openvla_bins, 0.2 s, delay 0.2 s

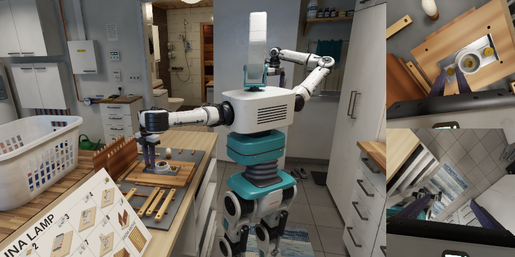R 521 -232 1615, 3 94 33, 91 -16 38, 128. L -224 184 1275, 3 94 33, 82 16 -55, 30. Base. Camera 647, -3 -94 -33

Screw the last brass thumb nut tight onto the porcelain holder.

128 128 128 128 128 128 255 128 128 128 128 128 128 30 128 128 128
